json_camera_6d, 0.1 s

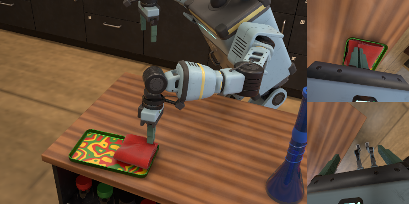R -20 -283 1600, -1 82 57, -35 -54 76, 110. L -8 121 1279, -6 90 42, -26 39 -88, 3. Camera 891, 1 -82 -57
{"right": {"position": [-0.020, -0.283, 1.600], "rotation": [-0.936, 0.194, -0.294, -0.352, -0.540, 0.765], "gripper": 0.110}, "left": {"position": [-0.008, 0.121, 1.279], "rotation": [0.962, 0.164, -0.216, -0.265, 0.393, -0.881], "gripper": 0.003}}

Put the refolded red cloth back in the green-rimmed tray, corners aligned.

{"right": {"position": [-0.020, -0.283, 1.600], "rotation": [-0.936, 0.194, -0.294, -0.352, -0.540, 0.765], "gripper": 0.110}, "left": {"position": [-0.010, 0.117, 1.285], "rotation": [0.962, 0.164, -0.217, -0.263, 0.369, -0.891], "gripper": 0.000}}
